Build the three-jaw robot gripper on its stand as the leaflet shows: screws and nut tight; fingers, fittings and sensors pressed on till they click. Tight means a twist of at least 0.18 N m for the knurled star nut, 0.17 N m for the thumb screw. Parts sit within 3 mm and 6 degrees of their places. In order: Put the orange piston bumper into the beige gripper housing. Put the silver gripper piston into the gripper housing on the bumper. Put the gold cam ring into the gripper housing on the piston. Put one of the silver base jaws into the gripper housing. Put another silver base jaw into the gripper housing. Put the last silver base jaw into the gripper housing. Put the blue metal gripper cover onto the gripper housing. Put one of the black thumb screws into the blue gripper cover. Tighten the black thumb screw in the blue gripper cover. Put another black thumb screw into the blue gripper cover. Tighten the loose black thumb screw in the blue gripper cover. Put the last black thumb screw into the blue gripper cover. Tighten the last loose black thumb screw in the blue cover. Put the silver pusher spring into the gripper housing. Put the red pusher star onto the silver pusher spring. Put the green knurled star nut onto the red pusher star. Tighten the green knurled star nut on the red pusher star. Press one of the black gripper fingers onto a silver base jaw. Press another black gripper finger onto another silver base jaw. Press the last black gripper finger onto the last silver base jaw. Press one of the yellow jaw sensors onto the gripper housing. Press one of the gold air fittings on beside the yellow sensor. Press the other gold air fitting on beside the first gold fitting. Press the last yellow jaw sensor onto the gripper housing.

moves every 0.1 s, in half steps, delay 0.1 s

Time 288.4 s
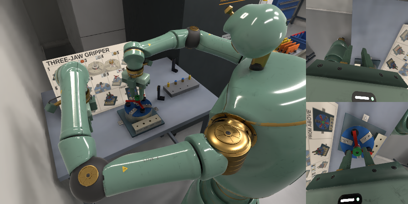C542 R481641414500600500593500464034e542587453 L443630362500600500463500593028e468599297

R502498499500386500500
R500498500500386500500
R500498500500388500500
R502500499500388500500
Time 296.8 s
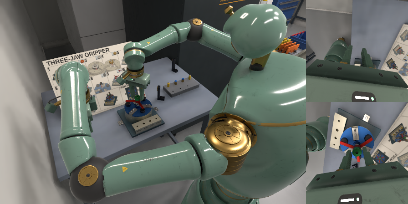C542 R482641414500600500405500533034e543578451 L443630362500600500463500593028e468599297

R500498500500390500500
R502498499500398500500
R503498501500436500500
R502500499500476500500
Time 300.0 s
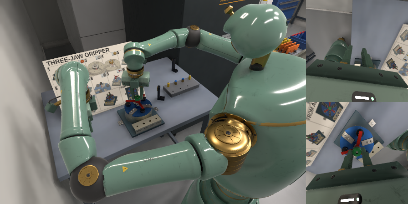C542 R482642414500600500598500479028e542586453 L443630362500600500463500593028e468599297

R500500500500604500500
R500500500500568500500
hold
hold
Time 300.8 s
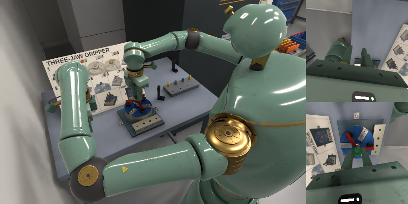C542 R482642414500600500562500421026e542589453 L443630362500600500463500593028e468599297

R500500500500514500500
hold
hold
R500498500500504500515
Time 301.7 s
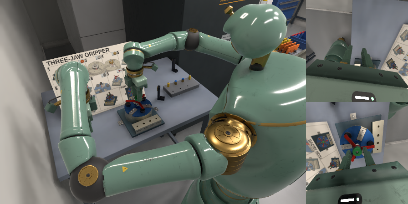C542 R481642414501600500554500416036e542590453 L443630362500600500463500593028e468599297

hold
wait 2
R505470502 L530498496500480500500
R512442511501502502500 L563498493500458500500
R535432528 L589496488500436500500
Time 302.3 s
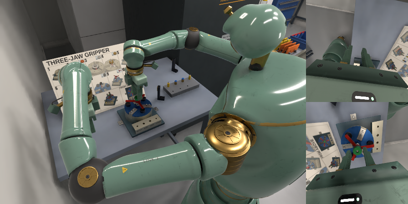C542 R482638414500600500554500416036e542588453 L446631361500600500454500589028e468598296

R557440548500502500500 L604498487500420500500
R569456565 L604498489500416500500
R576468571499504498500 L593498488499424498500
R580476571 L573498489499444498500
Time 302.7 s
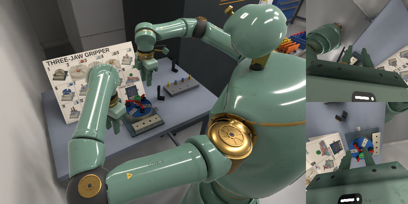C542 R494626425499600500552500415036e551581464 L467630359499600500414499551028e471593288

R580482570 L552498492499466498500
R580484571501502497500 L530500496499484498500
R580486571501504497500
R580488571499504498500
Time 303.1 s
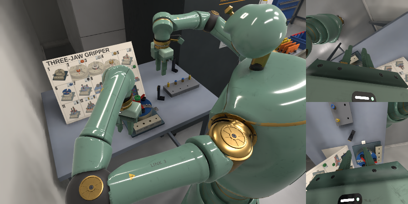C542 R510622440499600500550501414036e567579479 L476630357499600500405499531028e472590286

R580488571
R580488571499502498500
R580488571501504497500
R580488571
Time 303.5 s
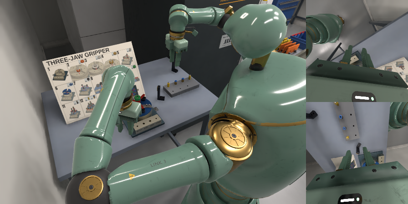C542 R527620455499600500548500413036e587579489 L476630357500600500405500531028e472590286

R580490571501502497500
R574490567499502498500
R568490561499502498500
R555492548
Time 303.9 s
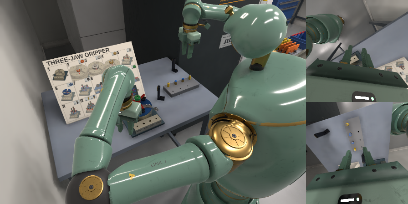C542 R543618470500600500547500412036e607580493 L476630357500600500405500531028e472590286

R540494535
R521496518
hold
hold
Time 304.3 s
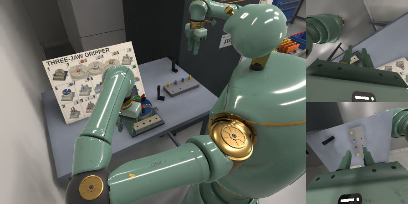C542 R550616476500600500547500412036e618581494 L476630357500600500405500531028e472590286

hold
R500494500 L502494499
R502482499501502502500e500494500 L502482499e505482496
R504466499e501482496 L502466499e509464495
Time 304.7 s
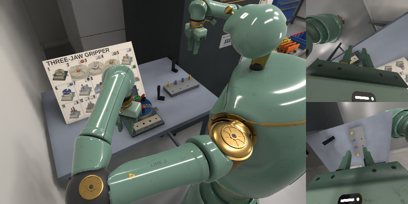C542 R550616476500600500546500411036e618581493 L476630357500600500405500531028e472589286

R505454496e500468494 L504452499503500501500e513452493
R503446497e495460493 L503446497e513444495
R500444500e497456492 L499444498e512442498
R500454500e498460494 L500454500e509452501
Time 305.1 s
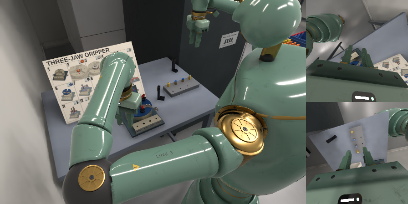C542 R551605476499600500546500411036e618575493 L476619357499600501405499531028e474580285

R500458500e500460494 L501458502e507454502
R500460500e500462494 L500460500e506454500
R500466500e499468496 L501466497e506462500
R500462500e498466494 L500462500e506460500
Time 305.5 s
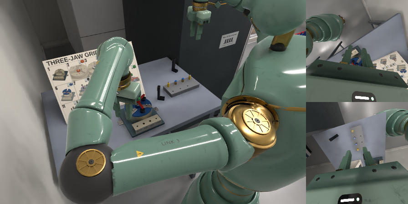C542 R551596476500600500546500411036e618566491 L476610357499600501405499531028e476569285

R498464501e498466494 L500464500500500500500e504460501
R500472500e499470496 L500470500e504464501
R500482500e499480498 L500482500e505472502
L500494500
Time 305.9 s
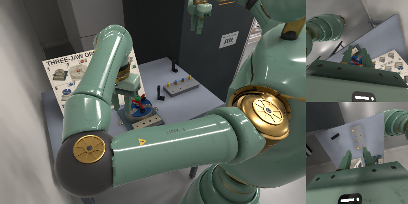C542 R550590476500600500546500411036e617559490 L476603357500600500405499531028e478561285

R500500500 L500502500499500498500
hold
R500498500 L500496500
hold
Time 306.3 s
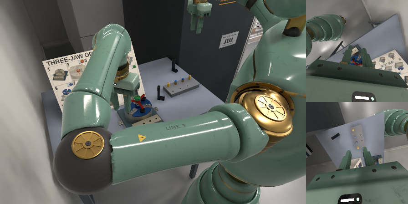C542 R550590477500600500546500411036e617558490 L476604358501600500405501531028e478560285

B501500503
B504501511
B509502522
B514503534
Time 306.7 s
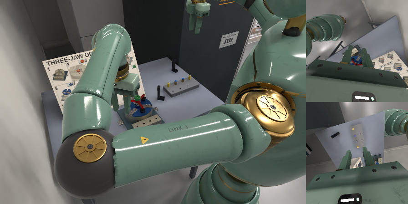C542 R547590476499600500548500412036e615558491 L475603355500600500404500529028e478560284

B518504545
B521505554
B524506560
B525507563
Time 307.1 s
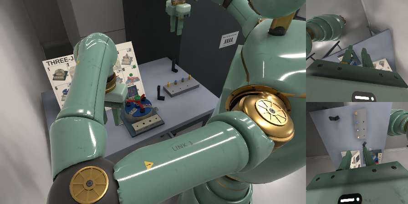C542 R522590471499600500560500420036e591558495 L468603341500600500401500515028e481560272

B525507563
B525507562
B523506556
B519505548
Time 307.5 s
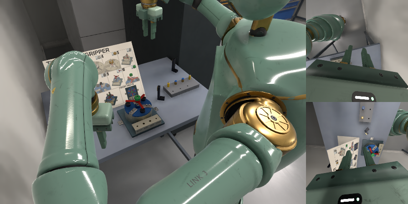C542 R491590458500600500573500432036e554558494 L462603321500600500400500497028e488560256

B515504539
R504498501500500500500 B511502528
B506501514
B503500508
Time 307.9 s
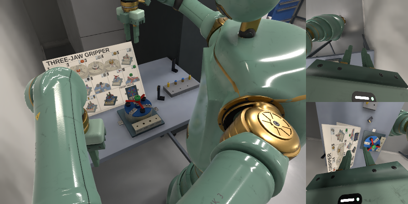C542 R476590449500600500580500440036e531558491 L461604309500600500401500487028e494560246

B505499513
B510497526
B515496539
B519496550
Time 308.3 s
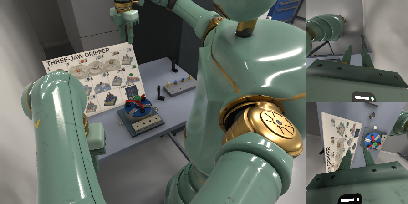C542 R468589445500600500583500445036e523558490 L461603305500600500402500481028e497560243

B523495558
B525495564
B525495566
B525495565
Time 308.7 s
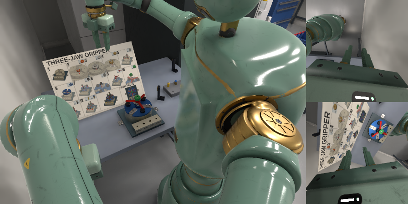C542 R445590429500600500592500460036e493558483 L463603290500600500407500464028e508560236

B524495562
B521495555
B518496546
B513497534
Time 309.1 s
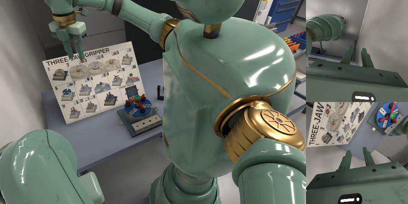C542 R425590409500600500597500477036e462558470 L467604275500600500414500448028e522560230

B508498521
hold
hold
hold
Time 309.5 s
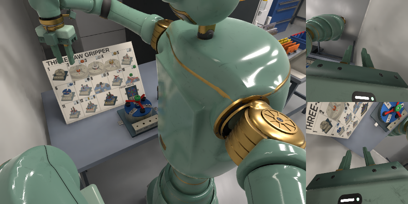C542 R420590402500600500598500482036e451558464 L469603271500600500417500444028e527560228

hold
hold
R507496532500508500503
R515494567500518500500
